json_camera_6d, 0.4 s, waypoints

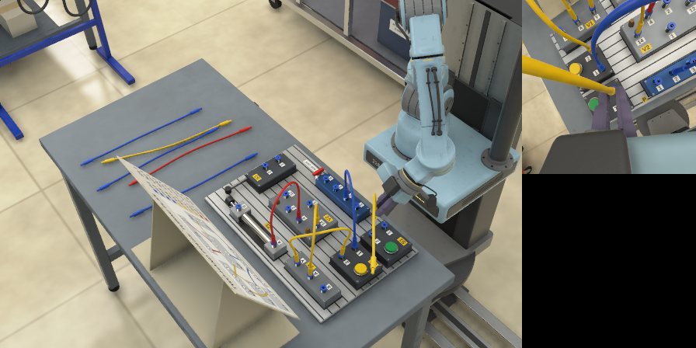R 282 86 1594, -57 67 48, -29 -71 64, 9. Base. Camera 1398, -5 -67 -74
{"arm": {"position": [0.282, 0.086, 1.594], "rotation": [-0.767, -0.226, -0.600, -0.293, -0.710, 0.641], "gripper": 0.009}, "base": [0.000, 0.000, 0.000]}

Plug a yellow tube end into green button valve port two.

{"arm": {"position": [0.284, 0.121, 1.631], "rotation": [-0.767, -0.237, -0.596, -0.292, -0.699, 0.653], "gripper": 0.000}, "base": [0.000, 0.000, 0.000]}
